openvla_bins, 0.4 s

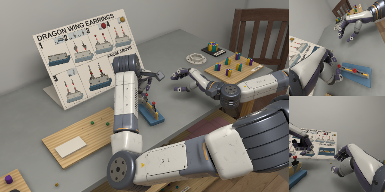R 125 -52 1139, -81 25 54, -19 -97 16, 30, tips 15 25 124, 21 69 125, 4 69 125, -12 70 122, -27 72 109. L 3 -7 1068, 3 75 66, -36 63 -69, 13, tips 18 -27 106, 17 -67 108, 7 -44 73, -10 -41 64, -22 -39 59. Base. Camera 715, 0 -80 -60

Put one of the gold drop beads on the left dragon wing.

128 128 128 128 128 128 79 128 128 128 128 128 128 128 128 128 128 128 128 128 128 128 120 122 108 128 128 128 35 128 128 128 128 128 128 128 128 128 128 128 129 128 128 128 128 128 128
